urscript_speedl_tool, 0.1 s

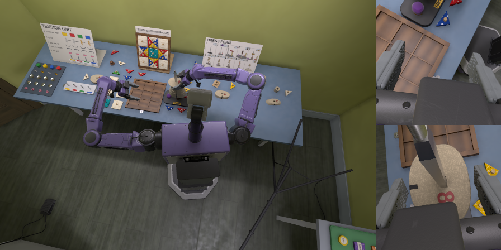R -83 1084 731, -69 71 13, 18 0 98, 94. L -346 1083 650, 70 71 11, 16 0 -99, 89. Base. Camera 1331, -1 93 36, 100 1 0

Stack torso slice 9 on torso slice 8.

speedl(in_tool([-0.042, 0.001, -0.149, 0.00, 0.00, 0.00]), a=5) # right
rq_move(1) # right
speedl(in_tool([0.000, 0.000, 0.000, 0.00, 0.00, 0.00]), a=5) # left
rq_move(15) # left
set_base([0.000, 0.000, 0.00])
